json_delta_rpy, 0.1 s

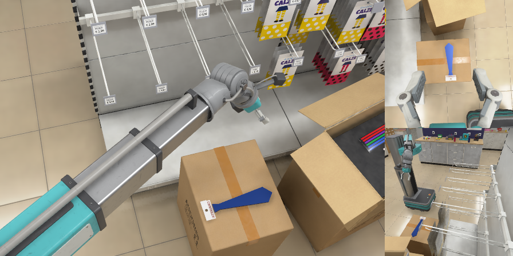R 423 -762 1179, -1 -58 -81, -100 1 0, 57. Camera -122 -340 2102, 49 -21 -84, -29 -95 7

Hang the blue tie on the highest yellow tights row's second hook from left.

{"arm": {"position": {"x": 0.0, "y": 0.0, "z": -9.9}}}
